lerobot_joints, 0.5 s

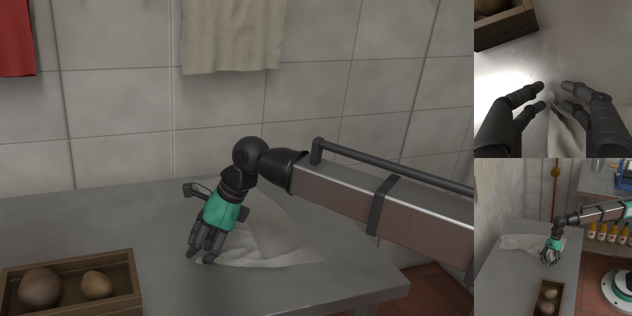R joints -35 128 128 14 -72 52, 680 514 753, 12 36 -92, 95 -32 -1, 26, tips 18 -21 147, 18 21 146, -18 21 146, -18 -21 147. Torso joints 651. Camera -31 702 1350, 84 -31 -46, -32 -95 5
{"j1.pos": -35.2, "j2.pos": 127.9, "j3.pos": 127.9, "j4.pos": 13.9, "j5.pos": -72.1, "j6.pos": 51.9, "grip.pos": 20, "thumb_x.pos": 18.4, "thumb_y.pos": -21.0, "thumb_z.pos": 146.5, "index_x.pos": 18.4, "index_y.pos": 20.6, "index_z.pos": 146.3, "middle_x.pos": -18.4, "middle_y.pos": 21.2, "middle_z.pos": 146.3, "ring_x.pos": -18.4, "ring_y.pos": -20.6, "ring_z.pos": 146.6, "t1.pos": 650.6}

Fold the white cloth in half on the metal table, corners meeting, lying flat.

{"j1.pos": -37.3, "j2.pos": 136.6, "j3.pos": 136.5, "j4.pos": 5.4, "j5.pos": -75.3, "j6.pos": 70.9, "grip.pos": 21, "thumb_x.pos": 18.4, "thumb_y.pos": -21.2, "thumb_z.pos": 146.7, "index_x.pos": 18.4, "index_y.pos": 21.4, "index_z.pos": 146.5, "middle_x.pos": -18.4, "middle_y.pos": 21.9, "middle_z.pos": 146.5, "ring_x.pos": -18.4, "ring_y.pos": -21.5, "ring_z.pos": 146.9, "t1.pos": 650.7}
